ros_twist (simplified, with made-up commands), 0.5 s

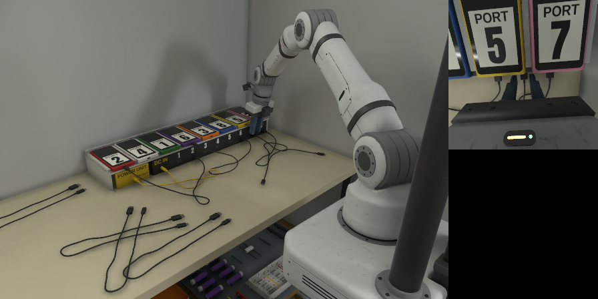R 704 -258 45, 18 1 -98, 4 -100 0, 24. Base. Camera -250 708 600, 69 -58 -43, -65 -76 0

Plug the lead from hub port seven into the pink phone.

twist: {linear: {x: -0.067, y: 0.053, z: 0.034}, angular: {x: 0.01, y: 0.00, z: 0.59}}
gripper: {position: 0.024}
cmd_vel: {linear: {x: 0.000, y: 0.000}, angular: {z: 0.000}}
